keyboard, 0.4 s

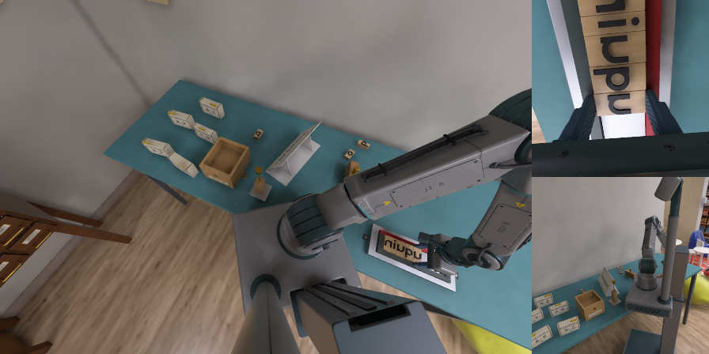R 552 704 37, 0 100 0, 41 0 91, 55. Base. Head -12 63. Camera 746, 0 89 45, 100 0 0

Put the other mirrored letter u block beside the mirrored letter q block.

> a1 s1 z15
